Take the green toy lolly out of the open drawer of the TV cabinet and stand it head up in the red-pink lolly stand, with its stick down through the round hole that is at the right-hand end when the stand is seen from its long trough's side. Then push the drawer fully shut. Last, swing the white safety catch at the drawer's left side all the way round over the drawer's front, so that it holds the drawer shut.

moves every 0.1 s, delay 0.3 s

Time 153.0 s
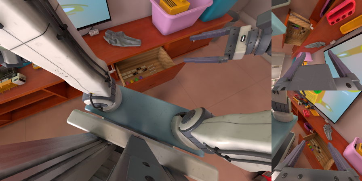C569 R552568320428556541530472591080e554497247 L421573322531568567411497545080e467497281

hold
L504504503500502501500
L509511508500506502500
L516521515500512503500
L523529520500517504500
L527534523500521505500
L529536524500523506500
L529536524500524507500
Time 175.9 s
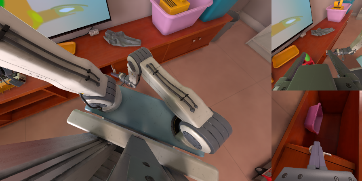C569 R449675359421534550471406518000e508581316 L408586330537556574589500455080e440502282

R523495511
R519490510
R515488508
R511488506
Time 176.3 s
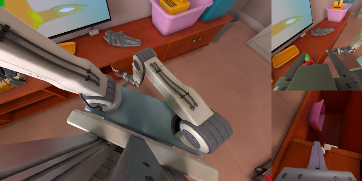C569 R456678362421534550471406518000e513584320 L408586330537556574589500455080e440502282

R507492503
hold
hold
hold
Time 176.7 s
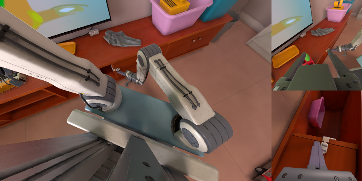C569 R462675365421535550471406519000e518581322 L408586330537556574589500455080e440502282

R508498495
R516499488501501501514
R525498478500501499500 L500500500
R531498469498500496540
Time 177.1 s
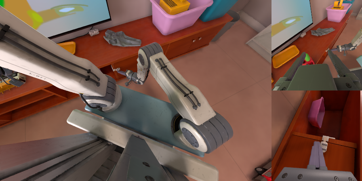C569 R462675365421535550470406519000e518580322 L408586330537556574589500455080e440502282

R537493462495500492529
R541489458493500490529
R542486457492500488500 L500500500
R540485458492500488511
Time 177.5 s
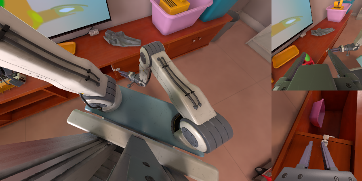C569 R469674359422536550470407519040e520578323 L408586330537556574589500455080e440502282

R533487465493499490500
R525490473495499492500
R516494483
R508497491498500497500
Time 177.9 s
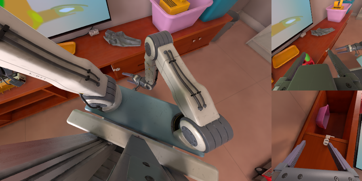C569 R481670347427548548459412526080e525567324 L408586330537556574589500455080e440502282

hold
hold
hold
hold
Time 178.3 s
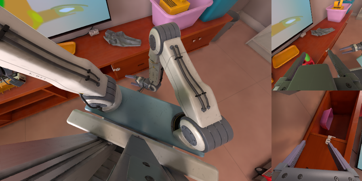C569 R488668340430555545453417530080e528561324 L408586330537556574589500455080e440502282

hold
hold
hold
hold
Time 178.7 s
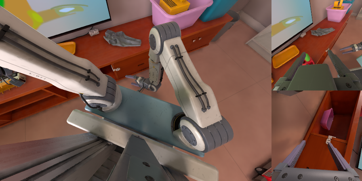C569 R488668340430556545453417530080e528560324 L408586330537556574589500455080e440502282

hold
hold
hold
hold
